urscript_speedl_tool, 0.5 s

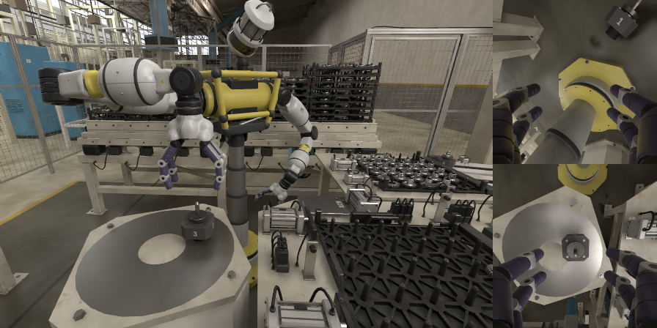R -184 339 761, 0 100 0, 100 0 -3, 141, tips 29 -83 235, 29 84 235, -29 83 234, -29 -83 235. L 164 961 1636, -51 85 14, 64 48 -60, 158, tips 30 92 235, 29 -92 235, -29 -92 235, -29 91 234. Camera 1341, 0 34 94, 100 0 0

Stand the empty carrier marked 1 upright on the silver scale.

speedl(in_tool([0.000, 0.000, 0.000, 0.00, 0.00, 0.00]), a=5) # right
rq_move(77) # right
set_thumb([0.000, 0.000, 0.000]) # right
set_index([0.000, 0.000, 0.000]) # right
set_middle([0.000, 0.000, 0.000]) # right
set_ring([0.000, 0.000, 0.000]) # right
speedl(in_tool([0.081, 0.013, 0.143, 0.42, -0.13, -1.72]), a=5) # left
rq_move(55) # left
set_thumb([0.000, 0.000, 0.000]) # left
set_index([0.000, 0.000, 0.000]) # left
set_middle([0.000, 0.000, 0.000]) # left
set_ring([0.000, 0.000, 0.000]) # left
